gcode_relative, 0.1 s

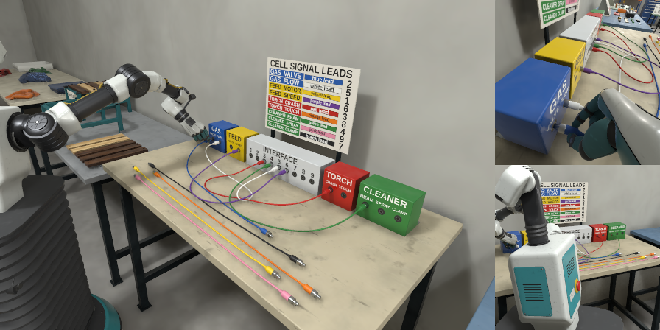R 500 -648 57, 31 -40 -86, -79 -62 0, 2, tips 15 35 124, 16 58 125, 7 45 63, -10 43 56, -22 42 51. Base. Camera -941 -767 587, 91 -5 -42, -5 -100 1

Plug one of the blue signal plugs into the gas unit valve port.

G91 G1 X0.2 Y-0.9 Z0.1 A0.0 B0.0 C0.0 S0.1
